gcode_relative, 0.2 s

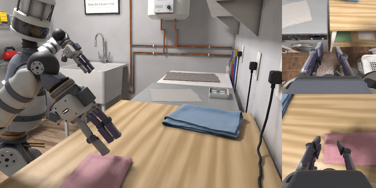R 183 -643 65, 52 -31 -79, -63 -77 -11, 50. L 296 16 143, 47 -49 -73, -72 -70 0, 37. Camera 34 -1125 322, 43 86 -26, 89 -45 1

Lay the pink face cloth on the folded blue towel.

T1 G91 G1 X0.4 Y-0.8 Z-19.6
